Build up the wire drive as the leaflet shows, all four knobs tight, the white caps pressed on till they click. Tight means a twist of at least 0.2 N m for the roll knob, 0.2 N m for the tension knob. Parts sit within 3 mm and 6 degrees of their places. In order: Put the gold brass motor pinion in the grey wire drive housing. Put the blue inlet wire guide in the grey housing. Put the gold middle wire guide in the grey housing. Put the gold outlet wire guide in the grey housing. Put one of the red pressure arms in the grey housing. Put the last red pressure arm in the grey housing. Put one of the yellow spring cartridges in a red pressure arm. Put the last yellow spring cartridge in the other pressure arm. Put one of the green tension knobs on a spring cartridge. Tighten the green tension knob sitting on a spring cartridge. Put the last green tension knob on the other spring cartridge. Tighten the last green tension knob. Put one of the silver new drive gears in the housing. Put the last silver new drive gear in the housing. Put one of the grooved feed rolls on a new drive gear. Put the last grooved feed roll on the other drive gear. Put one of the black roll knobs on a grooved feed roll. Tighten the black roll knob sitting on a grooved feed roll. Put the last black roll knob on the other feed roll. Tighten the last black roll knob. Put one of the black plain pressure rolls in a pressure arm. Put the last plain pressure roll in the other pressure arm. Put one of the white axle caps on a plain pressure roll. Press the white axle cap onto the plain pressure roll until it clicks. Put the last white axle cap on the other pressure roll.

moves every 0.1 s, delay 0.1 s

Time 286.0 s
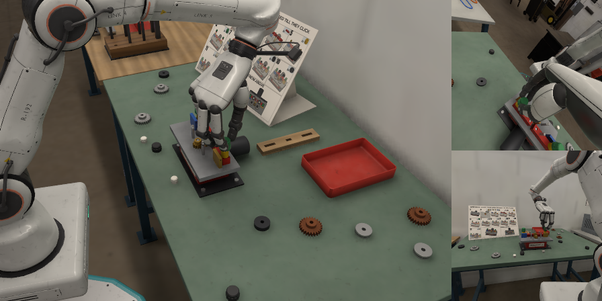C539 R500652448500600500424500435016t522544676i534581678m509582678r486561579l469559572e433569425

R499499499501540500500
R499499499501538500500
R499499499502534500500
R499499499502527500500
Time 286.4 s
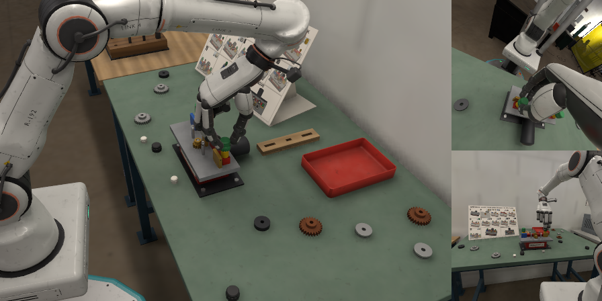C539 R500652448500600500401500490016t521544676i534581678m509582678r486561579l469559572e438571420

R499499500501520500500
R499499500501511499500
hold
hold
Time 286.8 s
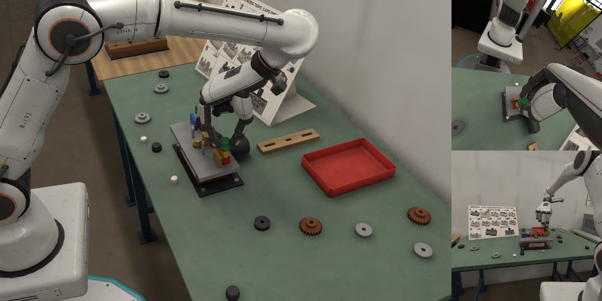C539 R500652448500600500402500522016t521544676i534581678m509582678r486561579l469559572e438569416

Rt500508498i499497499m500494498
Rt500503499i500499499m500498499
Rt500499500i500501500m500501500
Rt500499500i500501500m500501500
R499499499500500500500t500498500i500502500m500502500
Rt500497500i500502500m500502500
R499499499t500494500i500507500m500508500r500499502l500499502
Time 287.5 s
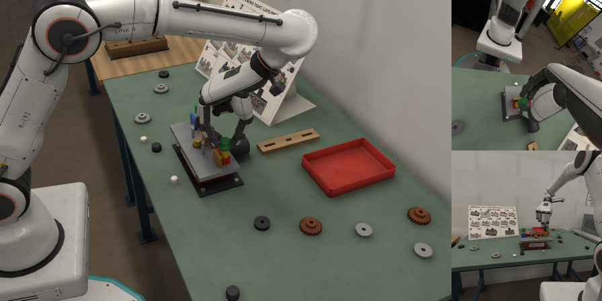C539 R500652448500600501402500522021t521542676i534583678m509585678r486561579l469559572e437569416

Rt500490500i499514500m500513500l501497504
Ri499514500m500512499r500497508l501497507
Rt500497500r500498506l501499505
Rm500503500l500500503
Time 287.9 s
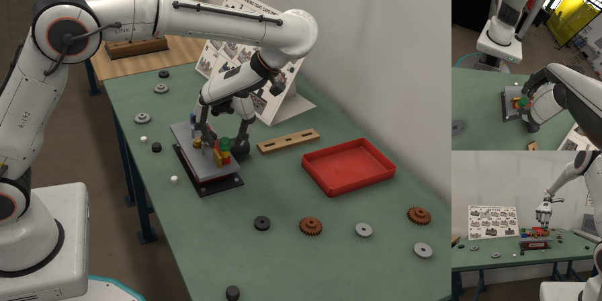C539 R500652448500600501402500522044t521532676i534597678m509598678r486558585l469556578e437569416

Rr500500503l500500502
Rl500500502
R499500499r500500503l501500502
R499500499500498500500r500500503l501500502
R499500499500491500500r500500503l500500503
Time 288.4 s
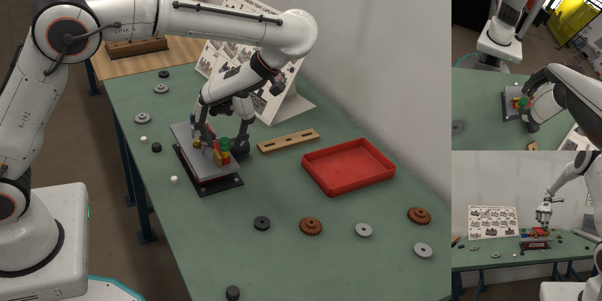C539 R500652448500600501402500522045t521533677i533599678m509599678r486558590l469556581e437569416

R499500500500481500500r500500503l500500502
R499500500500471500500r500499502l500500502
R499500500500463500500
R500499499499458500500
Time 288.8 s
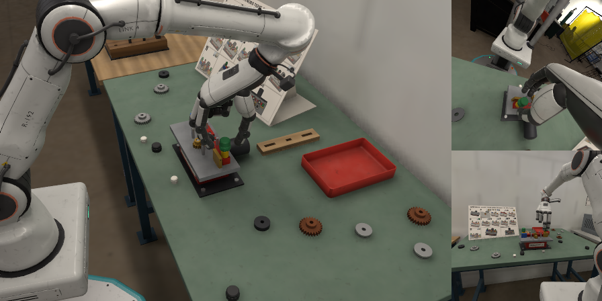C539 R500652448500600502400500495045t521533677i533599678m509599678r486557593l469556584e438570419

R500499499499453500500
R499500500499451500500
R499500499498451499500
R499499499498451499500
